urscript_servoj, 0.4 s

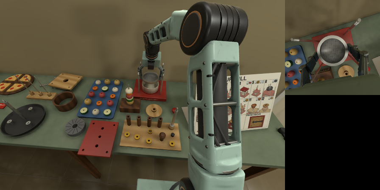R joints -5 38 14 83 -17 47 27, 650 135 129, 26 -1 -97, -3 -100 0, 110. Torso joints 380. Base. Head 4 46. Camera 0 141 637, 69 5 -72, 7 -100 0
servoj([-0.0791, 0.6548, 0.2479, 1.4427, -0.3022, 0.8283, 0.4683])
rq_move(52)
set_torso([0.380])
set_base([0.000, 0.000, 0.0000])
set_head([0.0692, 0.8039])

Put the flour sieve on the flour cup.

servoj([-0.0825, 0.6890, 0.2454, 1.4753, -0.3401, 0.7665, 0.5033])
rq_move(72)
set_base([0.000, 0.000, 0.0002])
set_head([0.0719, 0.8033])
